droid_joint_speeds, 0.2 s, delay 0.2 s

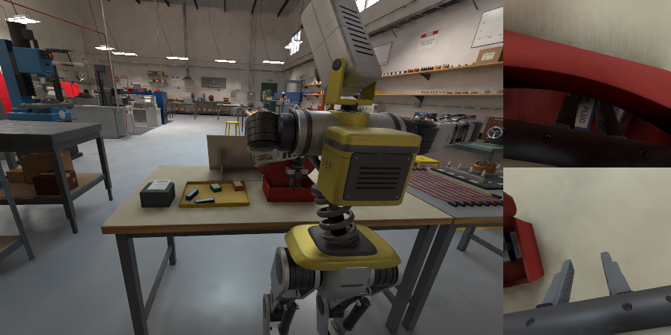R joints 96 73 -96 125 75 -77 54, 422 -286 203, 34 0 -94, 0 -100 0, 39. L joints 61 -3 -73 54 56 -87 55, 495 -33 21, 0 0 -100, 1 -100 0, 23. Torso joints 441. Base. Camera -512 311 485, 94 -10 -32, -9 -99 5

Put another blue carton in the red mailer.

[0.00, 0.00, 0.00, 0.00, 0.00, 0.00, 0.00, 0.65, 0.00, 0.01, 0.00, 0.01, 0.00, 0.00, 0.00, 0.66, 0.000, 0.000, 0.000, 0.00]
